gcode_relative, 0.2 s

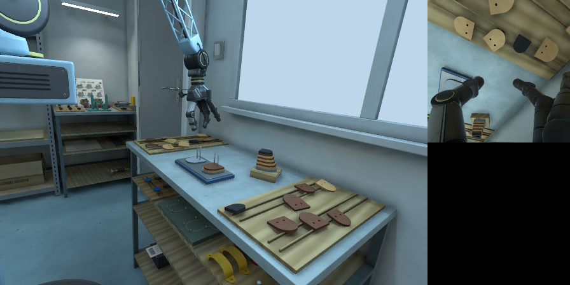R 671 217 123, 5 -11 -99, 91 41 0, 62, tips 0 -44 176, 30 125 157, 0 41 178, -30 124 157. Base. Camera 134 -631 307, 57 78 -25, 81 -58 7

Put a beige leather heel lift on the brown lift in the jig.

G91 G1 X9.7 Y20.0 Z-2.5 A0.4 B0.4 C7.6 S61.7
